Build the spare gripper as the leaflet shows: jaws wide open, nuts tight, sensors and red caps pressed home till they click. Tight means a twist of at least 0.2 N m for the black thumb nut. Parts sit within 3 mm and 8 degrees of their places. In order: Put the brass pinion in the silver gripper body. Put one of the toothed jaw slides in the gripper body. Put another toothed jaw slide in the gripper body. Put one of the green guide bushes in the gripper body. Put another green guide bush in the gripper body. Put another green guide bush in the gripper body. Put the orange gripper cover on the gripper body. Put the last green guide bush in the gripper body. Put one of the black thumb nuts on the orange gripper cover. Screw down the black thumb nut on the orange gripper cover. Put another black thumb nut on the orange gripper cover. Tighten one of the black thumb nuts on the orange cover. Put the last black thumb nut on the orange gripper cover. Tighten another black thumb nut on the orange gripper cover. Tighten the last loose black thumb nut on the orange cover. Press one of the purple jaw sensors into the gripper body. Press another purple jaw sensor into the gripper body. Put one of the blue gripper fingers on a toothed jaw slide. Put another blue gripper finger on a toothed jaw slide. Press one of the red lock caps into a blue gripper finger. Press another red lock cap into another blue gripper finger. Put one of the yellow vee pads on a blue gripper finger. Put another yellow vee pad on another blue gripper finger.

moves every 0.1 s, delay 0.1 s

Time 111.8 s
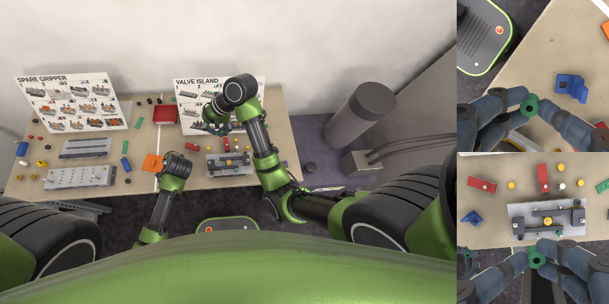C566 R492662341500600500600500509005t500489645i512511646m488511646e544650277 L451709317500600500440500580005t500512644i512488646m488490646e440651220 E496567

R504566507497486498500
R502574505497485499500
R501577501497484499500
R501576498497484499500
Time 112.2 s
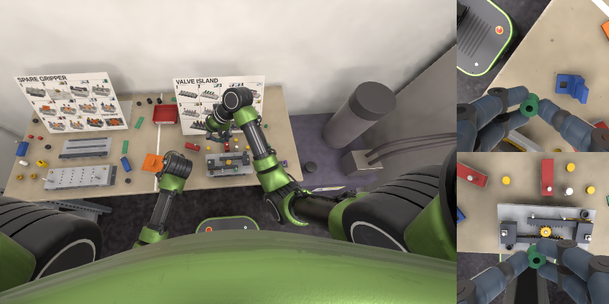C566 R493685343502600496597499525005t500489645i512511646m488511646e545651275 L451709318500600500440500580005t500512644i512488646m488490646e440651220 E496567

R501570497497486499500
R500560498498489499500
R500539499
R500518499500497500500
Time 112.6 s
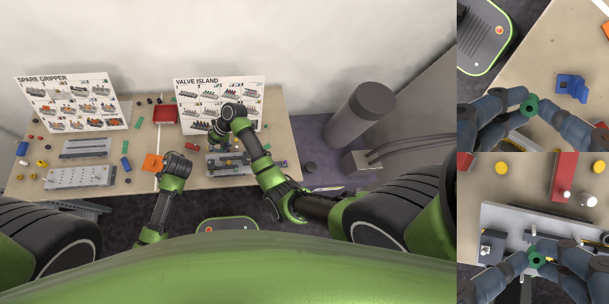C566 R493709343505600493591499541005t500489645i512511646m488511646e545651276 L451709318500600500440500580005t500512644i512488646m488490646e440651220 E496567

hold
hold
hold
hold
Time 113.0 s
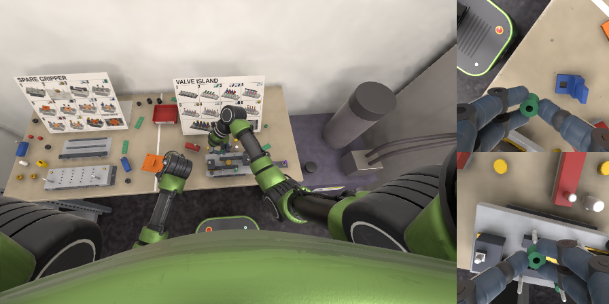C566 R493712343505600493591499542005t500489645i512511646m488511646e545650277 L451709318500600500440500580005t500512644i512488646m488490646e440651220 E496567

R500506501500500498500
R500512502500500497500
R500512502500500497500
R500508501
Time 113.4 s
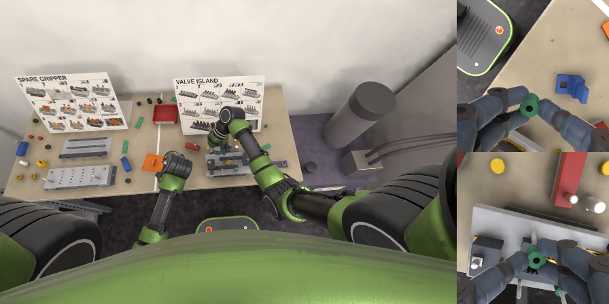C566 R493714343507599493591497542005t500489645i512511646m488511646e544650278 L451709318500600500440500580005t500512644i512488646m488490646e440651220 E496567

R500506500
R501506498
R501504498
R501502499
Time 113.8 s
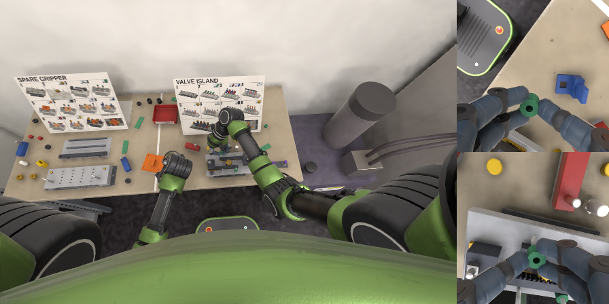C566 R493717344508599493591496542005t500489645i512511646m488511646e543650279 L451709318500600500440500580005t500512644i512488646m488490646e440651220 E496567

hold
hold
hold
R501507499
